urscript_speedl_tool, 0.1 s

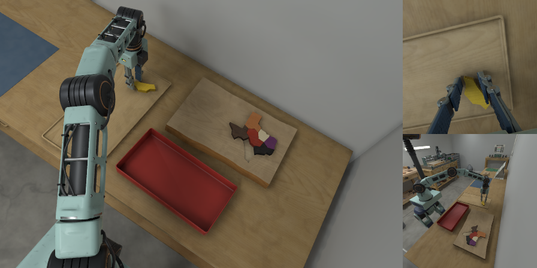R -122 980 745, 0 100 -1, 49 1 87, 36. Base. Camera 1015, 11 87 48, 99 -12 0

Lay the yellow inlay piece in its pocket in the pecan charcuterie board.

speedl(in_tool([0.000, 0.000, 0.000, 0.00, 0.00, 0.00]), a=5)
rq_move(254)
set_base([0.000, 0.000, 0.00])
